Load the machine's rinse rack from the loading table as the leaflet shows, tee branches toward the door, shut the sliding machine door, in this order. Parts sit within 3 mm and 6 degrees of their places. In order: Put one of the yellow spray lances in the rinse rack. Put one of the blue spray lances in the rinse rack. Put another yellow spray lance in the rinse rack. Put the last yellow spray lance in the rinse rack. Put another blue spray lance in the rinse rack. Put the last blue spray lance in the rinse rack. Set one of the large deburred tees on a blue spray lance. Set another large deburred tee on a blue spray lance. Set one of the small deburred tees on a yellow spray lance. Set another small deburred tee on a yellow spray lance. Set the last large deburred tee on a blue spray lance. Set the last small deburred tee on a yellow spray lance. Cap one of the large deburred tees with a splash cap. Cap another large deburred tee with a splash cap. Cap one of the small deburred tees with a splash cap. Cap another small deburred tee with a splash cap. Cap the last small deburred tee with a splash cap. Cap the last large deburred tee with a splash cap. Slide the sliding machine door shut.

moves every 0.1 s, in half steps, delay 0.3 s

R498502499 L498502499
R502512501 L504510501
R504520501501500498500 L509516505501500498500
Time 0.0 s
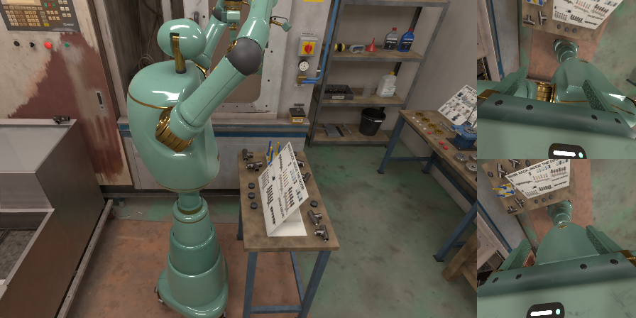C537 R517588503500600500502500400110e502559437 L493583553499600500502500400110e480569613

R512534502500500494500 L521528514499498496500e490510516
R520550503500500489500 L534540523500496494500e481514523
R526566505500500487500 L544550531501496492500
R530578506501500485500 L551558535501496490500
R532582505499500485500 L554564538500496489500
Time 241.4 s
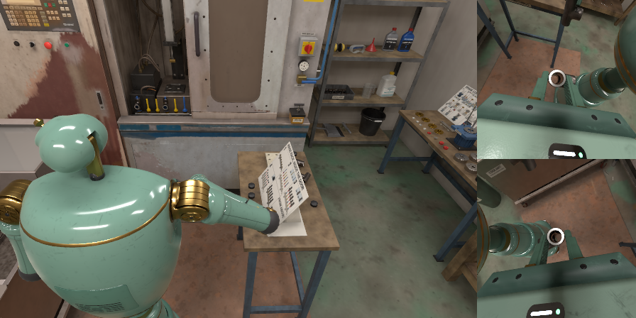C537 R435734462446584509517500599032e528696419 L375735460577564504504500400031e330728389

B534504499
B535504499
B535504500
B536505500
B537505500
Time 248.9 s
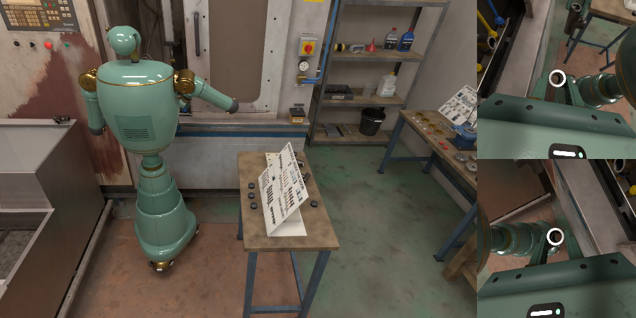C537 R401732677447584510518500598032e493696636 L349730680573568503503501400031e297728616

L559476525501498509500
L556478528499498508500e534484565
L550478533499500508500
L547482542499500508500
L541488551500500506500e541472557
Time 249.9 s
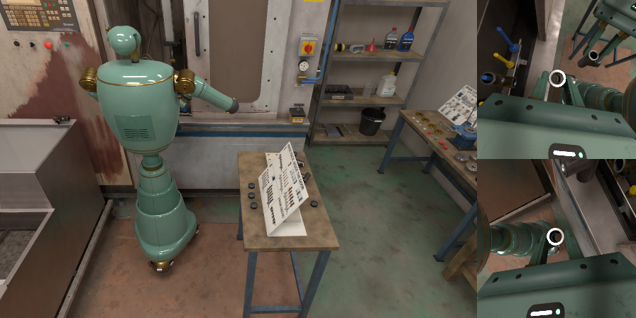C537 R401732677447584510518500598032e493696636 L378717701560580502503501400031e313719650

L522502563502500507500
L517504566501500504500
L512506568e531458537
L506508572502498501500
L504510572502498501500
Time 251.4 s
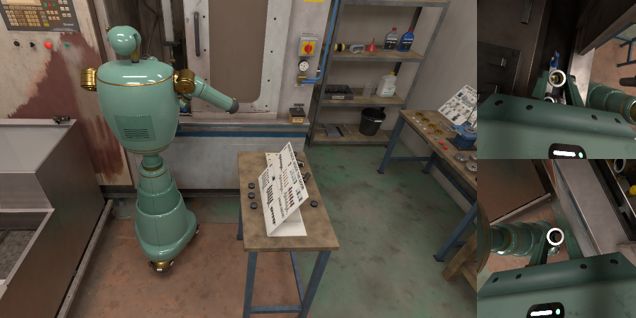C537 R401732677446584510518500598032e493696636 L387718742554584503504501400031e330690676

L498508499
L496512499500498500500
L496512499500496500500
L498514499
L498514499501498498500
L498516499500498500500
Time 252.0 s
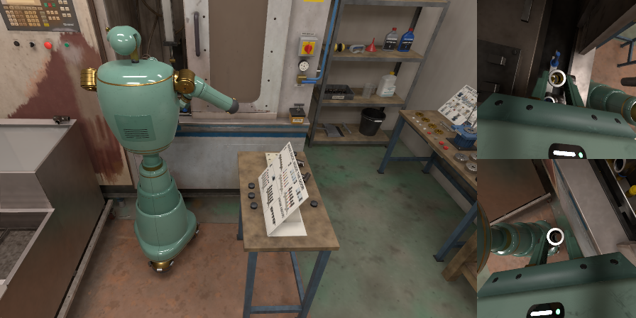C537 R401732677446584510518500598032e493696636 L387720742553585503505501400031e330690676

L498514499500498500500
L501514498
L501514498
L499514497
L498514499
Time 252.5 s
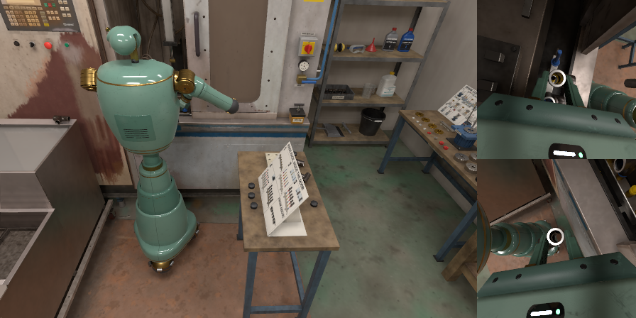C537 R401732677447584510518500598032e493696636 L386723742553584504507501400031e329692675

L498514499
L498514499
L498516499
L498516499
L499514497
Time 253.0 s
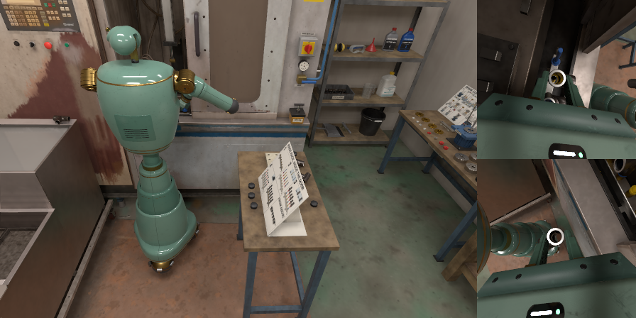C537 R401732677447584510518500598032e493696636 L386726742554584504507501400031e329693675

L499514497
L501514498
L501514498
L501514498
L500516500
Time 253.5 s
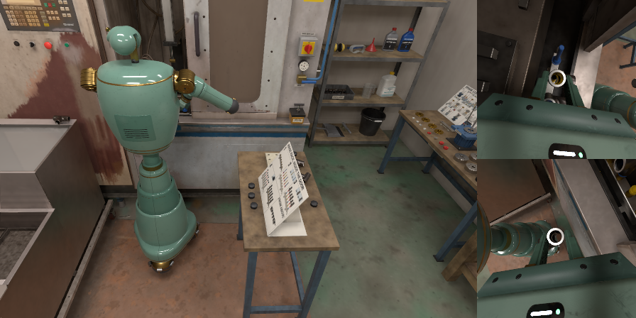C537 R401732677446584510518500598032e493696636 L386729742553584504507501400031e329694674

L498516499
L498514499
L499516497
L499516497
L501514498
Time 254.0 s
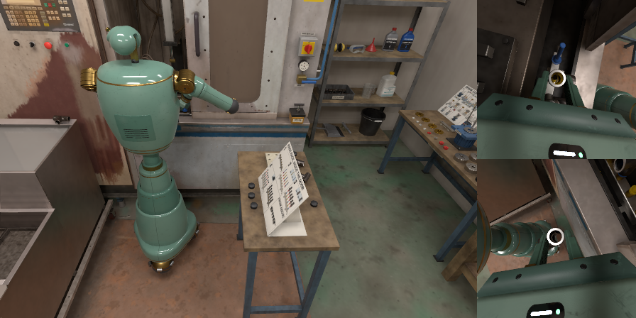C537 R401732677446584510518500598032e493696636 L386732742553584504507501400031e329694674

L500514500
L500514500
L499514497
L499514497
L498514499
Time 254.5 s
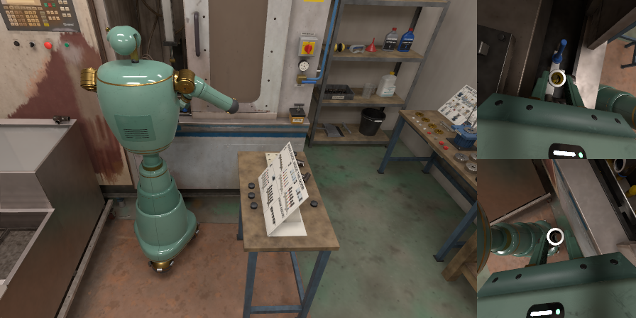C537 R401732677447584510518500598032e493696636 L386736742554584504507501400031e329694674

L500514500
L501514498
L499514497
L499514497
L498514499
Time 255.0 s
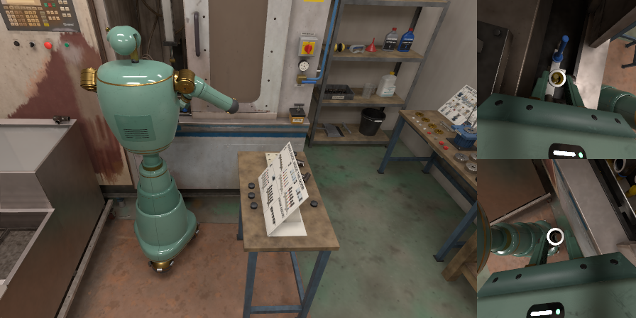C537 R401732677447584510518500598032e493696636 L386739742553584504507501400031e329695674

L499514497
L499514497
L498514499
L500514500
L500516500
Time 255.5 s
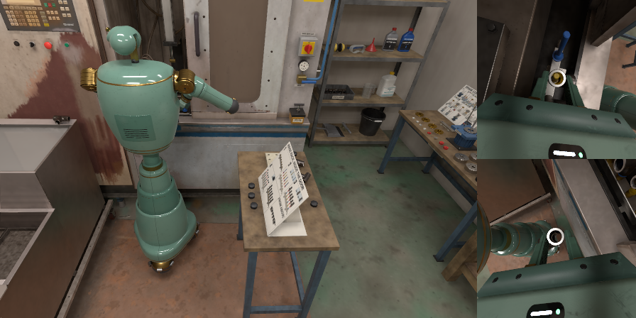C537 R401732677446584510518500598032e493696636 L386741742554584505507501400031e329695673

L499516497
L497514497
L494514498
hold
hold
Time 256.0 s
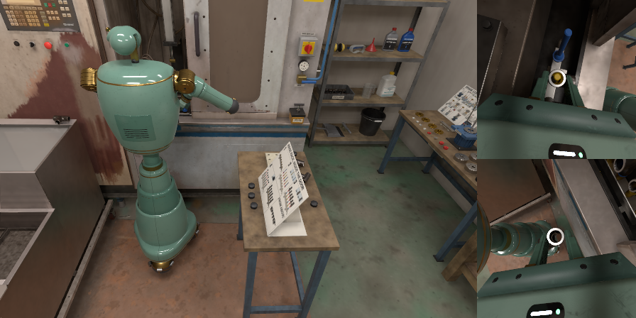C537 R401732677446584510518500598032e493696636 L387744742554584505507501400031e330695673

L498500499500500500500
hold
hold
hold
L498502499500500500514
L499504497500500500513
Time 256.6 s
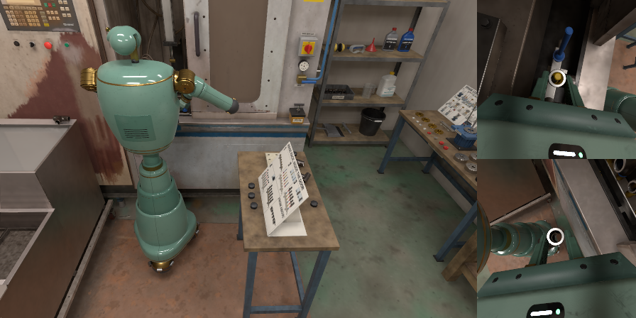C537 R401732677446584510518500598032e493696636 L387745742555583505507501400031e330695673

L499506497
hold
hold
hold
hold
hold
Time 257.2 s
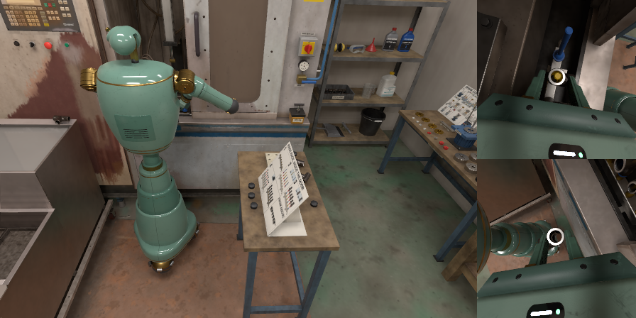C537 R401732677447584510518500598032e493696636 L387745742555583505507501400044e330695673

hold
hold
L501506498499500502500
L501508496
L501506496499500502500
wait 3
L498500499
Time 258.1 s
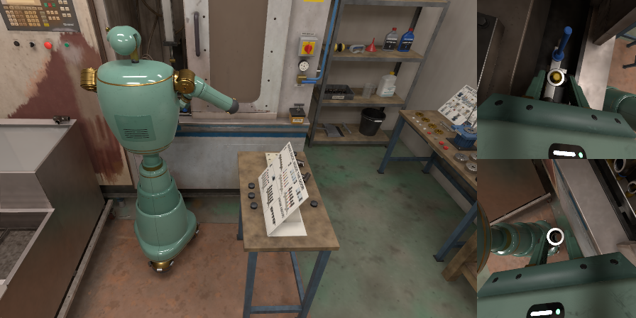C537 R401732677446584510518500598032e493696636 L387745742554584504507501400044e330695673

L496490499
L498470499
L500452500
L502440494
L503438486
L499452466
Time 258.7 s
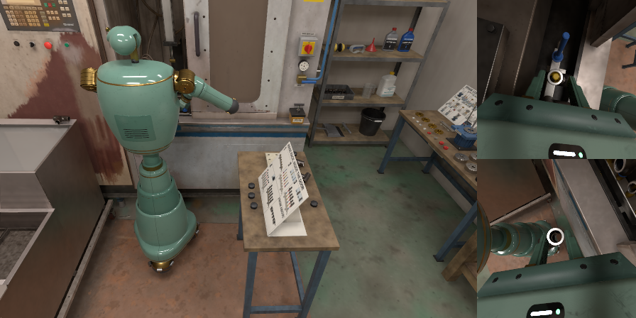C537 R401732677446584510518500598032e493696636 L387741742554584505507501400044e330695673

L498470446
L497488431
L498496423
L496500416
L494500415499502502500
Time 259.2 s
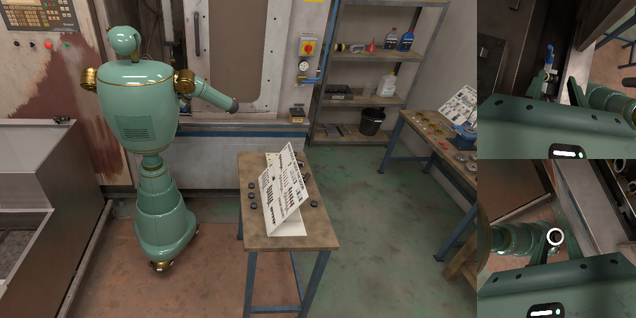C537 R401732677446584510518500598032e493696636 L387726735554584505508501400044e328700670

L489504424503506503500
L481506434509512505500
L470510447514518509500e473526469
L462512457519524511500
L458512462521526514500
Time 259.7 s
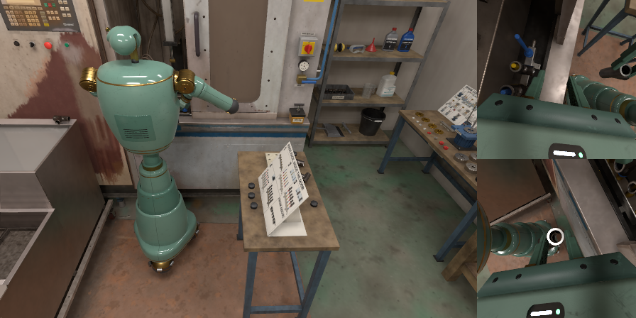C537 R401732677446584510518500598032e493696636 L385724713552585507506504400044e324713658

L457512461522526514500
L457512461522526514500e463518474
L458512462522526514500
L458510464523526513500
L458512464523526513500
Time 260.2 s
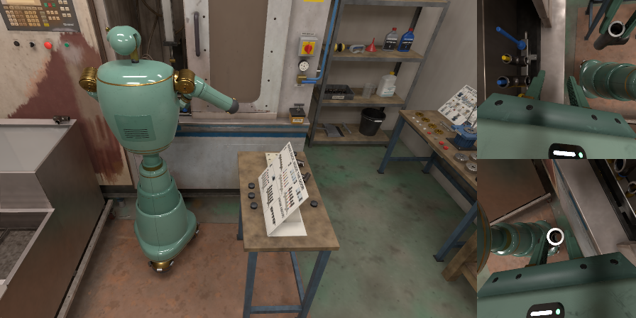C537 R401732677446584510518500598032e493696636 L374725702545588514483523404044e314719650

L459514466522524514500
L460514469522524514500e466510464
L465514479522526514500
L471514487523526513500
L473514497523524513500
